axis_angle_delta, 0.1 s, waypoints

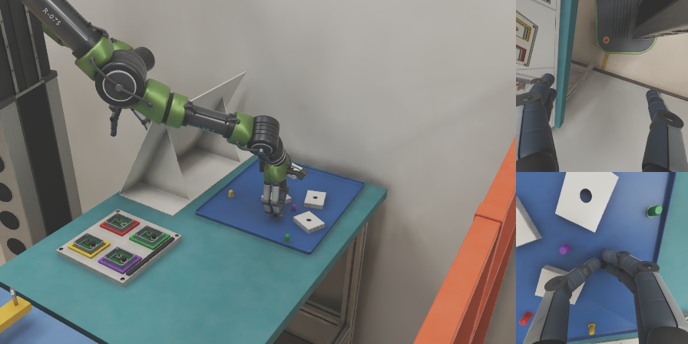R 606 20 889, 8 -13 -99, -19 -98 11, 4, tips 0 -11 145, 12 9 146, -12 12 147. L 100 220 945, 12 -1 -99, -99 9 -12, 126, tips 0 75 145, 12 -74 147, -12 -74 147. Base. Camera 872 -1138 1695, -23 83 -50, 96 27 1

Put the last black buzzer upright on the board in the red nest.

right position: -3.6 -2.0 3.0; rotation: -0.25 -0.14 0.96 0.8; gripper: 0.0; thumb: 0.0 0.4 -0.1; index: 0.0 -0.1 0.0; middle: 0.0 -0.5 -0.2
left position: -0.1 0.0 0.0
base: 0.0 0.0 -0.1
